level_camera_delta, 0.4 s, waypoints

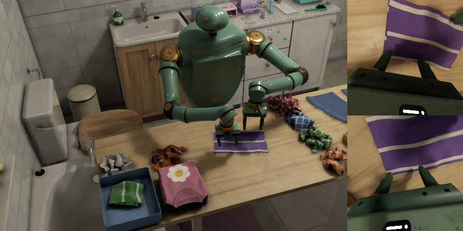R 178 1187 1278, 6 99 15, 100 -5 -5, 70. L 314 1188 1384, -6 99 -15, -100 -6 4, 70. Base. Camera 1243, -4 62 79, 100 7 0

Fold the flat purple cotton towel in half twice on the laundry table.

R564512505503500506500 L431511499496500493500 B500500500
